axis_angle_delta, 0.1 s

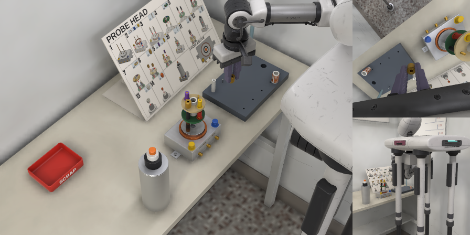R 577 -91 190, 0 0 -100, 25 97 0, 17. Base. Camera -97 766 1258, 48 -45 -76, -70 -72 -1

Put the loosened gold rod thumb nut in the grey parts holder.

position: -1.1 -3.8 -3.2; rotation: 0.00 0.00 -1.00 26.4; gripper: 1.2
